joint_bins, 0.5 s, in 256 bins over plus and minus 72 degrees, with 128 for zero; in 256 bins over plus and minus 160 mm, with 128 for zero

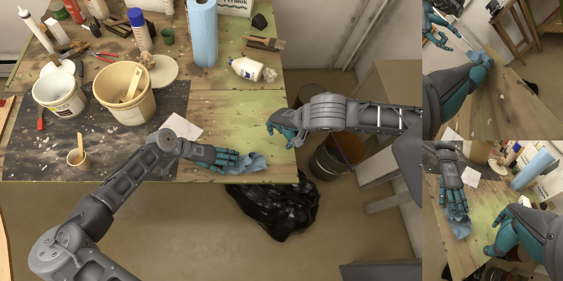R joints 73 32 -77 114 57 -81 51, 466 -11 912, -15 -8 -99, 87 47 -17, 35, tips 15 13 124, 15 81 125, 6 44 75, -10 40 66. L joints 58 60 -81 95 120 -55 -88, 471 207 767, 8 -17 -98, 19 97 -15, 32, tips 56 -104 74, 27 -145 92, 5 -157 97, -18 -145 97. Torso joints 358. Base. Camera 145 215 1587, 46 -3 -89, -13 -99 -4

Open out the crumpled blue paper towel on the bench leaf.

126 126 126 129 126 148 108 44 129 136 128 129 120 127 128 128 127 128 128 127 126 127 128 125 129 128 125 49 128 128 128 128 128 130 128 132 131 128 128 128 129 128 128 128
